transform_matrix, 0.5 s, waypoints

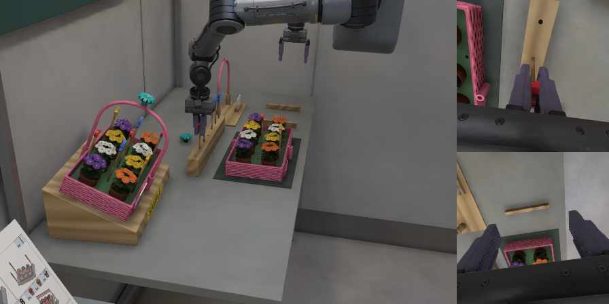R 240 -460 282, 0 0 -100, -100 -1 0, 93. L 506 51 134, 0 0 -100, 100 0 0, 11. Base. Camera 92 1612 834, 18 -88 -43, -98 -21 3
right matrix: 0.006 -1.000 0.000 0.240 -1.000 -0.006 -0.001 -0.460 0.001 0.000 -1.000 0.282; gripper: 0.093
left matrix: -0.002 1.000 -0.001 0.506 1.000 0.002 -0.002 0.051 -0.002 -0.001 -1.000 0.134; gripper: 0.011
base: 0.000 0.000 0.000

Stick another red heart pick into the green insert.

left matrix: -0.002 1.000 0.000 0.502 1.000 0.002 -0.003 0.050 -0.003 0.000 -1.000 0.203; gripper: 0.000
